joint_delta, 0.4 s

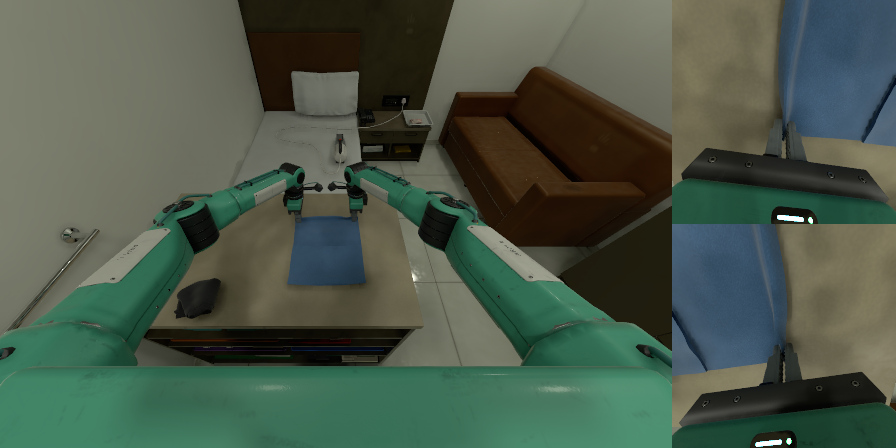R joints 68 2 -84 32 76 -78 -59, 743 -74 815, -8 0 -100, 100 0 -8, 5. L joints 67 13 -83 43 76 -79 -59, 736 151 815, -9 -1 -100, -100 0 9, 6. Torso joints 718. Base. Head 0 50. Camera 134 1 1504, 64 0 -77, 0 -100 0

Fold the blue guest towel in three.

R499501500502500499501499 L501500501500500498500497
